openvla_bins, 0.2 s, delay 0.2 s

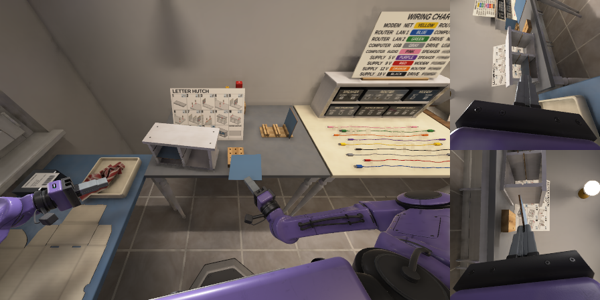R 96 128 622, -46 -59 66, -18 -67 -72, 3. L -437 117 539, 72 -25 64, -24 78 57, 0. Base. Head -10 48. Camera 659, 0 -67 -74

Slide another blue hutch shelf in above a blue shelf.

107 138 119 128 121 135 1 128 128 128 128 128 128 1 128 128 128 128 128
